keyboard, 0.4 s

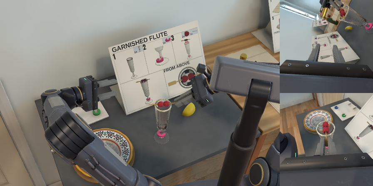R 121 942 849, -81 58 -6, -7 0 100, 9. L -112 880 867, 83 23 51, -5 94 -34, 36. Base. Camera 1150, -1 72 69, 100 2 0

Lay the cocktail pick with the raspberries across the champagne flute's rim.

R> z25
